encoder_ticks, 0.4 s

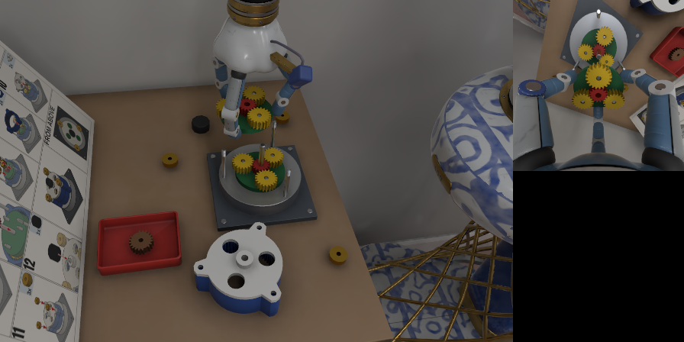R joints 10 29 0 112 0 39 -11, 484 -80 134, 1 -1 -100, 100 2 1, 70, tips 0 -43 146, 38 21 146, -37 21 146. Torso joints 572. Base. Camera 568 404 565, -14 -64 -75, -99 16 5
2167,2373,2047,3318,2043,2493,1921,70,0,-43,146,38,21,146,-37,21,146,572,0,0,2048

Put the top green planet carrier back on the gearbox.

2122,2374,2051,3380,2040,2436,1967,56,0,-30,143,22,12,142,-21,12,142,572,0,0,2048
